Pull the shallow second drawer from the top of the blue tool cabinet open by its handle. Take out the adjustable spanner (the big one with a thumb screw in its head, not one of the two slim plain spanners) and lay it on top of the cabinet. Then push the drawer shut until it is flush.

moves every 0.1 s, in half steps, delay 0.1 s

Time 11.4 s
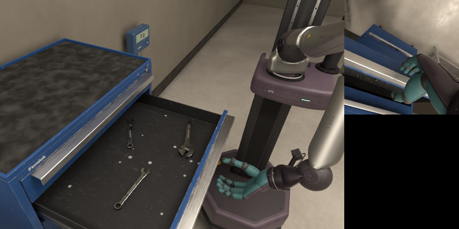C538 R545646369414503551496599488058t515510624i521583625m504583625r488584622l472585609e613542382

R499452506466536507500
R498450504466536507500
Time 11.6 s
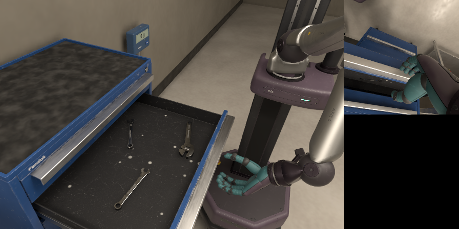C538 R545642370420506559492597479058t515510624i521583625m504583625r488584621l472585609e613539384

R495450506467534509500
R496452508467534509500
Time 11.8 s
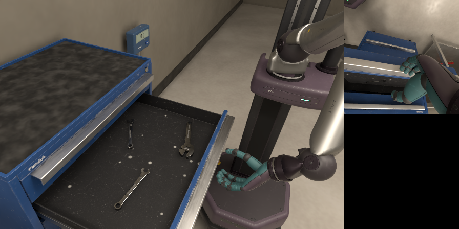C538 R545639370424509565488595472058t515510624i521583625m504583625r488584621l472585609e613536386

R495456511467534509500
R493460515467534509500
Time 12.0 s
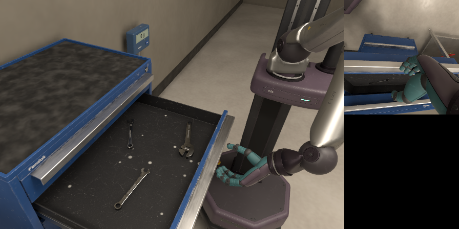C538 R545635371432515572481591463058t515510624i521583625m504583625r488584621l472585609e613532388

R489472525467534509500
R485480533467534509500
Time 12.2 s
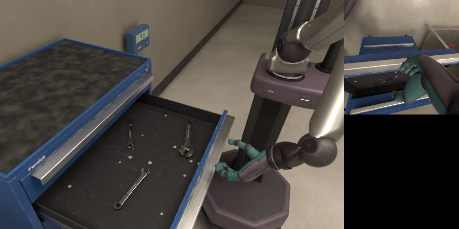C538 R545632372439521577475587457058t515510624i521583625m504583625r488584621l472585609e613529391

R483490542466534507500
R482492543466534507500
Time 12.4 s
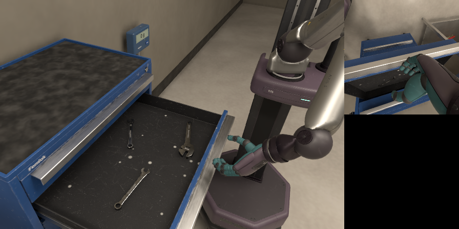C538 R544631375446527580468581452058t515510624i521583625m504583625r488584621l472585609e613527393

R483496544466534507500
R481496546467534509500
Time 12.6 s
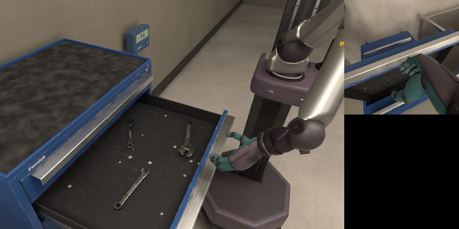C538 R543631379454534582461576447058t515510624i521583625m504583625r488584621l472585609e612524395

R481496546467534509500
R479496547467534509500
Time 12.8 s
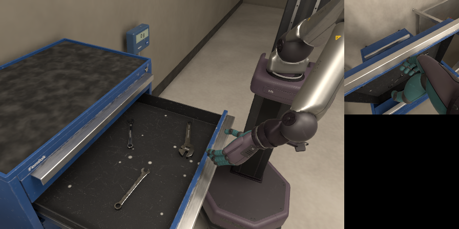C538 R542631382459539583456571445058t515510624i521583625m504583625r488584621l472585609e612522397

R479494547466534507500
R479494547466534507500
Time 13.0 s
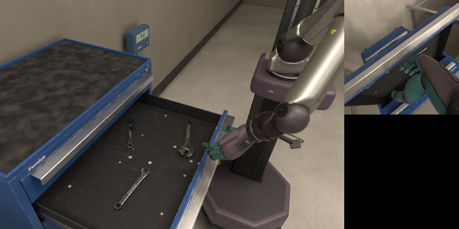C538 R541631385466545582448564443058t515510624i521583625m504583625r488584621l472585609e612520398

R479494547465534510500
R481496546467534509500
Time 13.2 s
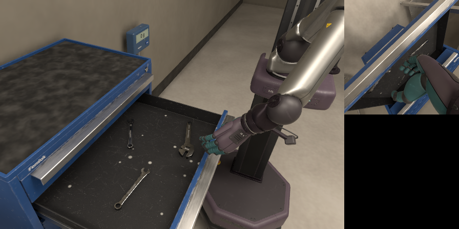C538 R539630390475555580440556443058t515510624i521583625m504583625r488584621l472585609e612518401

R482496547467534509500
R481496548467534509500
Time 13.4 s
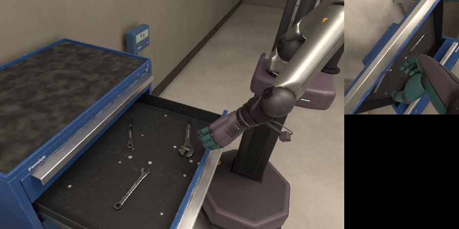C538 R538630393481561576433548444058t515510624i521583625m504583625r488584621l472585609e612517402

R482496550467534509500
R481496548466534507500
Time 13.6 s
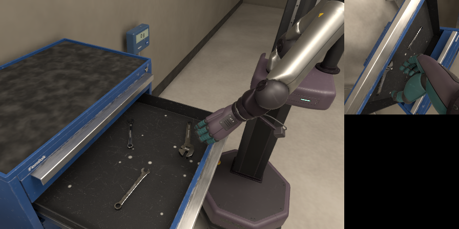C538 R537631397486568572426541447058t515510624i521583625m504583625r488584621l472585609e612515404

R479502547466534507500
R477506544467534509500
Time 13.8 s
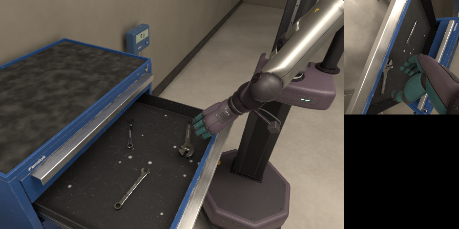C538 R536631401492575566420535451058t515510624i521583625m504583625r488584621l472585609e612514406

R476512542467534509500
R476514539467534509500
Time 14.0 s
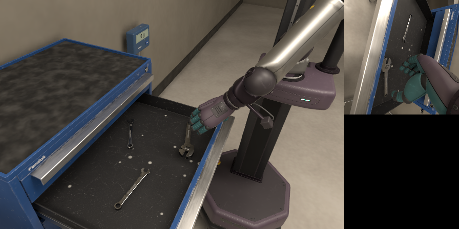C538 R534631404496580559415528456058t515510624i521583625m504583625r488584621l472585609e612513407

R475516540465534510500
R475516540465534510500
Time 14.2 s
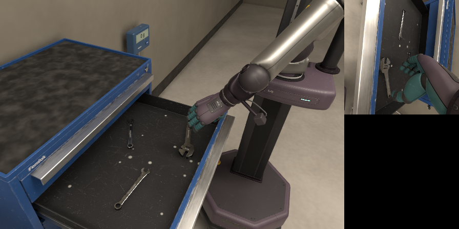C538 R532633407499586552410522462058t515510624i521583625m504583625r488584621l472585609e611513407

R475516540467534509500
R475518540467534509500
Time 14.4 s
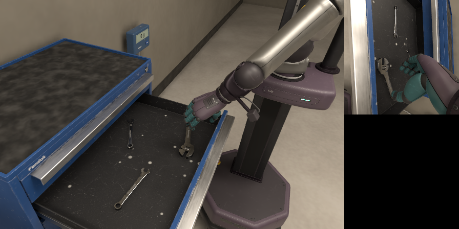C538 R530635410501590543406516470058t515510624i521583625m504583625r488584621l472585609e610514406

R475518540466534507500
R473518541466534507500
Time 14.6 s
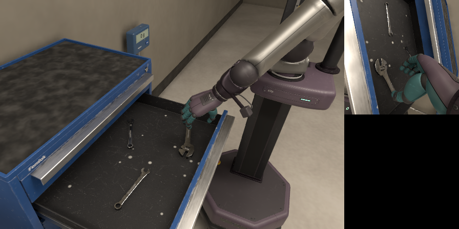C538 R528636412503594534403511478058t515510624i521583625m504583625r488584621l472585609e608514406

R474518543467534509500
R475518540467534509500
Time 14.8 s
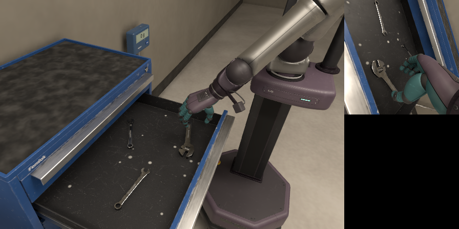C538 R526638415504597524401507486058t515510624i521583625m504583625r488584621l472585609e604515406

R480518537470532509500
R482516533471528508500
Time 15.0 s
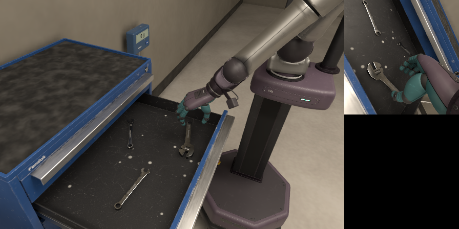C538 R524640418503599515400504496058t515510624i521583625m504583625r488584621l472585609e601515405

R485514528477522506500
R486510522482518506500
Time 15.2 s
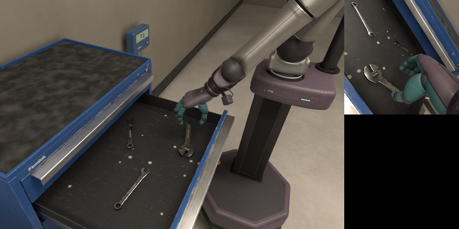C538 R522641420501600507400501504058t515510624i521583625m504583625r488584621l472585609e597516405

R492506513488512504500
R496502508
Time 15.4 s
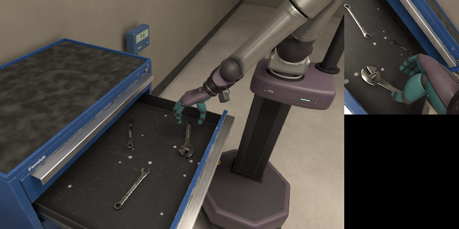C538 R521642422500600502400500508058t515510624i521583625m504583625r488584621l472585609e594516406

hold
hold
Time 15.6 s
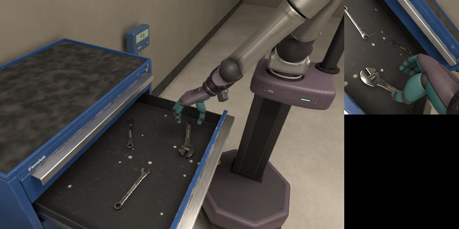C538 R521642422500600500401499510058t515510624i521583625m504583625r488584621l472585609e593516406

hold
Ri500501500m500499500
Rt500495501i499506501m500488496r500493499l500498500
Rt500487501i497515501m501470480r500474489l503482499
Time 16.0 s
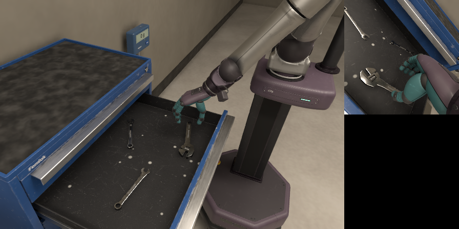C538 R521642422499600500401499510058t515510624i521583625m504583625r488584621l472585609e593517406

Rt500481499i495519498m502465462r502458465l506461485
Rt500483498i496514497m502475459r502466451l506456461
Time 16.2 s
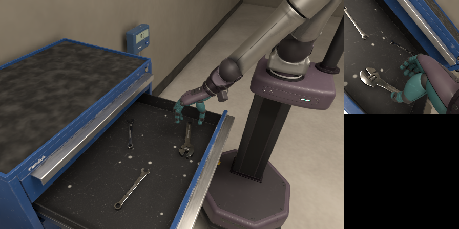C538 R521642422499600500401499510060t515505625i520591627m504568619r488573619l473580609e593517406

Rl503474454
Rr501498482l501493470
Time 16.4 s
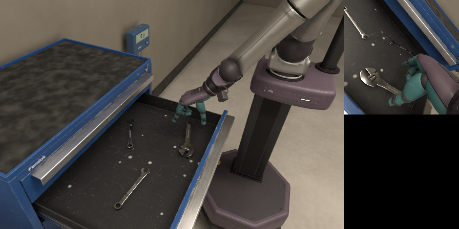C538 R521642422499600500401499510066t515492624i516601625m505546589r489542587l478545593e593517406

Rm500500494
Rr500500498l500501496
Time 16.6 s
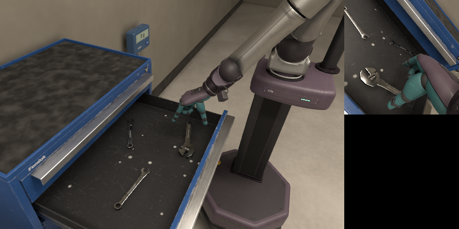C538 R521642422499600500401499510070t515488623i516603625m506543578r490539570l478538564e593517406

Rr500500498
Rr500500498
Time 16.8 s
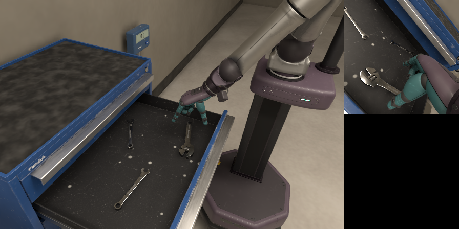C538 R521642422499600500401499510071t515488623i516603625m506544575r490539569l478538562e593517406

R501506502t500515502i499489501r500501498
R504522502t500516501i499488501r500501498
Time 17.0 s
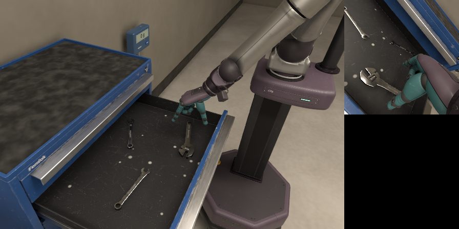C538 R521642422499600500401499510071t515488623i516603625m506544575r490539568l478539560e593517406

R506540501499502498500t500514499i500489499
R508560497499504498500t500508493i500491490l501500500
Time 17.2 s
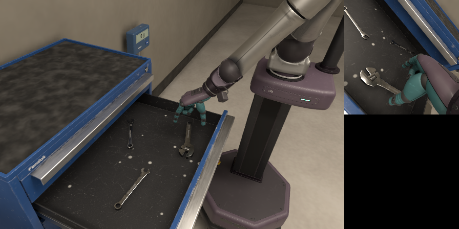C538 R521644422499600500401499510054t515499625i515593626m506544575r490540567l478539560e592517405

R506572495t500510487i500489484e477572438
R505576496t501510484i501489484e476580436
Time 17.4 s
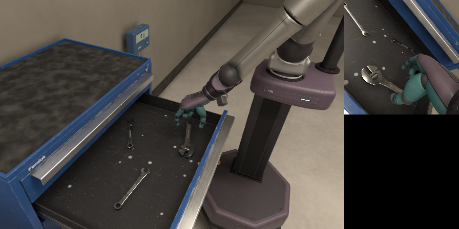C538 R522648422500600500401500511045t515506623i515587623m506544575r490540566l478539560e590521402

R504570499t501511488i501490491e477576445
R504560502t499502498i500499499e477564458
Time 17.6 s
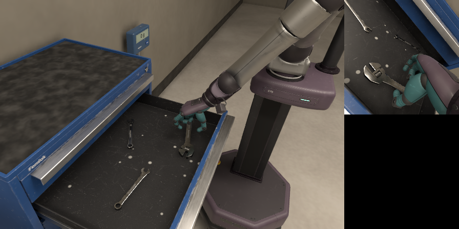C538 R522654421500600500401500512033t516513613i515579611m506544575r490540566l479539560e588528396

R502552503t500508497i501493497m500500497r500500498l500501498e479554468
R502542503t500502499i500497499m501500500r500499500l500500499e484546474
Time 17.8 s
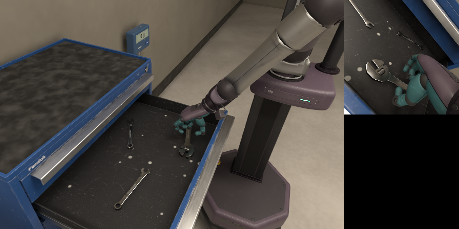C538 R522660421500600500401500512027t516518608i516575608m506544575r490540566l479539560e586534392

R501536502t501509496i502490497m500500498r500500498l500500499e488538479
R501530502t500499499i500499500m500500501r500500501l500500501e490534483
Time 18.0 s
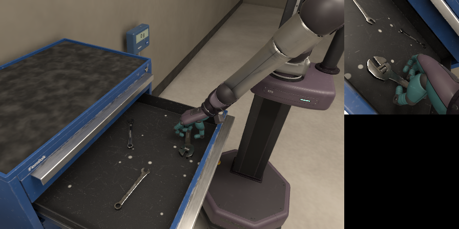C538 R522664421500600500401500512022t516521607i517571607m506544573r490540565l479539559e584538390

R500524503t501505499i501495499m500500499r500501499l500500499e492526486
Rt500498501i499505502m500500502r500500501l500500501e494516492
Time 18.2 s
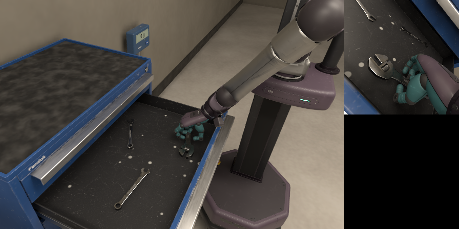C538 R523666421500600500401500512017t516524606i518568606m506544573r490540565l479539559e583541388

Rm500500501
hold
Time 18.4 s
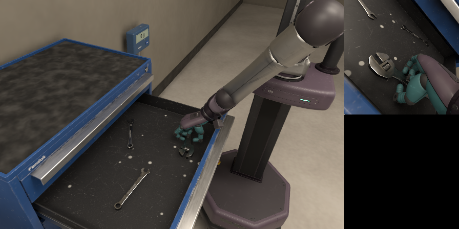C538 R522668421500600500401500512017t517524606i517568606m506544573r490540565l479539559e583542388

R501500502
Rt500499500
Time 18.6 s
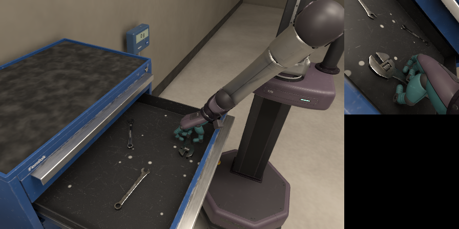C538 R522668421500600500401500512021t516522606i517572608m506544574r490540566l478539560e582543388

Rt501505500i501495500
R501502502
Ri501495500
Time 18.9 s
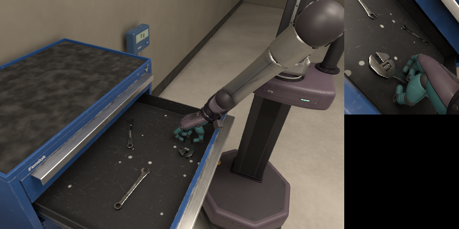C538 R522668421500600500401500512020t517522606i517572608m506544574r490540566l478539560e582543388

R498502501i500495500
Ri500495500
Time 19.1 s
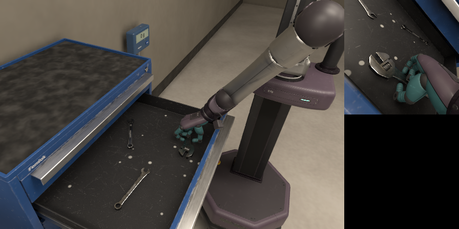C538 R522668421500600500401500512014t517526606i518568608m506544574r490540566l478539560e582543387

Rt500501500i500495500
Rt500503500i500501500
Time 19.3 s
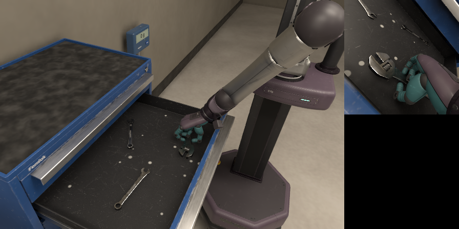C538 R522669421500600500401500512013t517527606i517566608m506544574r490540566l478539560e582543387

Rt500504500i500501500
Rt500504500
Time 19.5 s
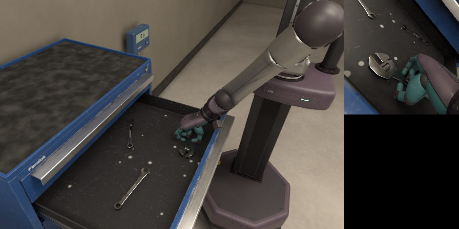C538 R522669421500600500401500512011t517528606i518564608m506544574r490540566l478539560e582543388

Rt500503500
Rt500501499i500498500
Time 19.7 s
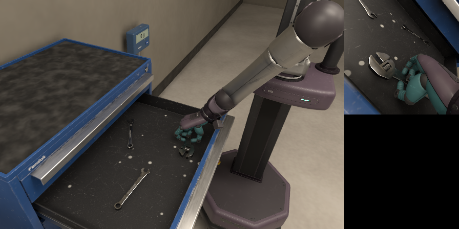C538 R522669421500600500401500512008t517531607i518565607m506544574r490540566l478539560e582543387

R501490502t501507496i501491496m500500498r500500498l500500498
R500478503t502514492i503485492m500500497r500500497l501500497
R500464503t502516492i503484492m500500497
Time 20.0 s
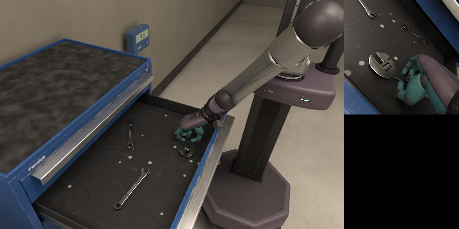C538 R522668421500600500401500512007t517531606i518564607m506544574r490540565l478539559e582543388

R500452500m500500497r500500497l501501497
R499432498t502516492i503485492m500500497r500500497
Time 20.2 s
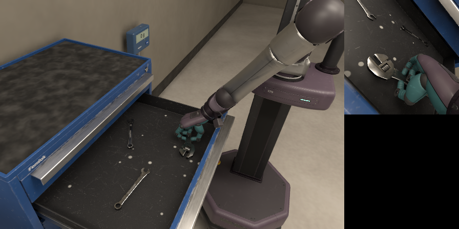C538 R522666422500600500401500512006t518532605i518562606m506544571r490540563l479539557e583540389

R500414500t502518491i503483491m500500497l500500498
R500402500t502518490m500500497r500500497l500500498
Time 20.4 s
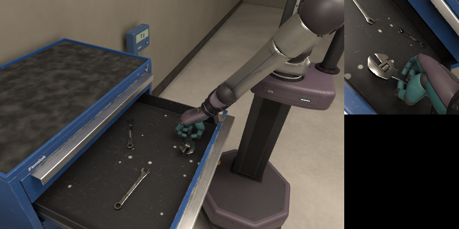C538 R522662421500600500401500512005t518533606i518562607m506544569r490540561l479540555e585535391

R500402500
R501412502m500500497r500501497l500501498
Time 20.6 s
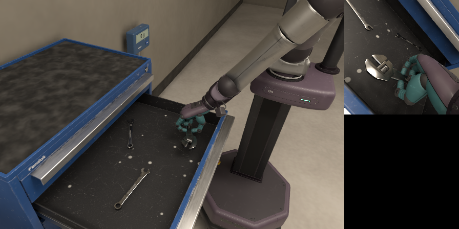C538 R522654421500600500401500512005t517533607i521562607m506544567r490540560l479540554e588527396

R500426503
R500450503
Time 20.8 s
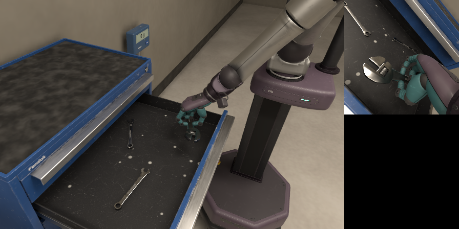C538 R522648421500600500401500512005t516533607i522561607m506544566r490540559l479540553e593520402

Rt504518488m500501498r499501499l500501499
R500488500
